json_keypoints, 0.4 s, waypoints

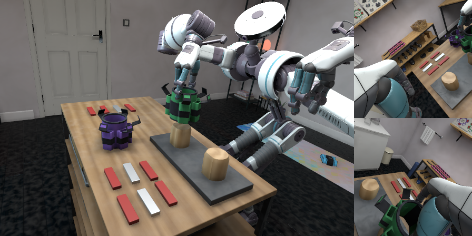R 667 316 233, 0 0 -100, 74 67 0, 57, tips 21 5 153, 22 110 155, 9 56 78. L 499 671 303, 0 0 -100, -100 0 0, 19, tips 22 -31 153, 22 -86 155, 8 -54 93. Camera 980 1054 463, -34 -86 -39, -94 33 10
{"right": {"points": [666.6, 315.9, 352.8, 638.1, 289.9, 232.8, 695.2, 342.0, 232.8], "thumb": [21.4, 5.4, 153.3], "index": [21.7, 110.0, 154.6], "middle": [8.8, 56.3, 78.2]}, "left": {"points": [498.7, 671.5, 423.5, 479.2, 671.3, 303.5, 518.0, 671.3, 303.4], "thumb": [21.6, -30.6, 153.5], "index": [22.4, -85.7, 155.0], "middle": [8.2, -54.0, 92.9]}}

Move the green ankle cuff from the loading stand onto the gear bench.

{"right": {"points": [695.2, 159.1, 341.4, 668.9, 141.8, 221.6, 720.8, 176.1, 221.3], "thumb": [22.3, 27.6, 152.4], "index": [23.4, 88.2, 153.8], "middle": [8.8, 56.3, 78.1]}, "left": {"points": [498.6, 670.7, 423.8, 479.0, 670.6, 303.9, 518.1, 670.6, 303.8], "thumb": [21.7, -30.3, 153.6], "index": [22.2, -85.5, 155.0], "middle": [8.1, -54.1, 93.3]}}
